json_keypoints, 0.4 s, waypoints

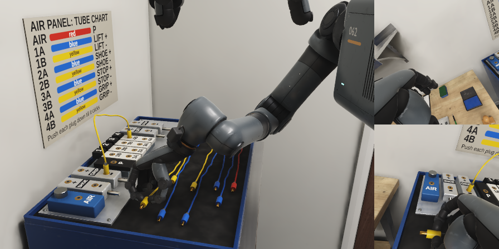R 556 23 37, 12 39 -91, 85 -52 -11, 0, tips 17 33 108, 25 56 109, 6 44 65, -13 41 59. L 421 332 441, 0 0 -100, -100 0 0, 96, tips 17 13 122, 29 -106 123, 6 -107 125, -18 -107 121. Base. Camera 460 652 453, 1 -94 -35, -100 -1 0
{"right": {"points": [542.2, -23.0, 146.5, 547.7, 28.8, 37.9, 565.0, 18.2, 35.7], "thumb": [17.2, 33.3, 107.8], "index": [24.8, 56.2, 109.2], "middle": [5.6, 44.3, 65.5], "ring": [-13.4, 41.3, 58.8]}, "left": {"points": [421.0, 331.7, 561.3, 363.3, 331.5, 441.1, 479.3, 331.5, 441.4], "thumb": [16.9, 12.6, 122.0], "index": [29.1, -106.0, 123.5], "middle": [5.6, -106.9, 124.6], "ring": [-18.0, -107.0, 121.0]}, "base": [0.0, 0.0, 0.000]}

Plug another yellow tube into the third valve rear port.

{"right": {"points": [542.4, -10.7, 119.9, 548.8, 41.0, 11.3, 565.7, 30.6, 9.2], "thumb": [18.3, 37.6, 106.3], "index": [24.8, 52.3, 107.4], "middle": [5.6, 44.3, 66.2], "ring": [-13.2, 41.4, 58.8]}, "left": {"points": [421.4, 331.8, 561.6, 363.3, 331.9, 441.7, 479.3, 331.9, 441.5]}}
